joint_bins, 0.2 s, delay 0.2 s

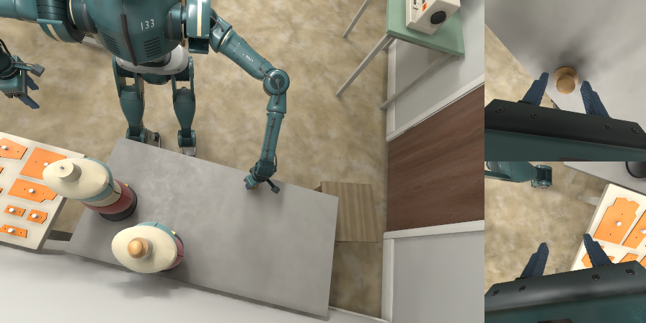R joints 145 84 -127 138 -74 98 130, 280 -309 1043, 0 0 -100, 97 24 0, 62. L joints 76 57 -107 66 95 -60 39, 487 460 765, 0 0 -100, 50 -86 0, 58. Torso joints 397. Base. Camera 779 239 1835, -34 15 -93, 3 99 15

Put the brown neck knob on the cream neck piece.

128 128 128 128 128 128 128 143 128 128 128 128 128 128 129 41 128 128 128 128
